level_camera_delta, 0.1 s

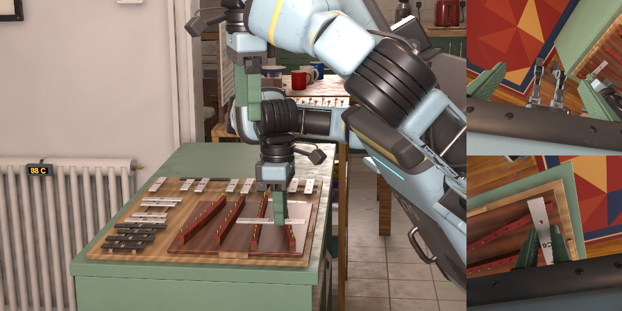R 81 512 1494, 2 100 1, -23 2 -97, 19. L 17 234 1239, 0 100 0, -15 0 99, 110. Base. Camera 600, -1 25 97, 100 3 0

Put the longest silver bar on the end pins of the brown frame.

R506506490499492503481 L500500501 B500500500
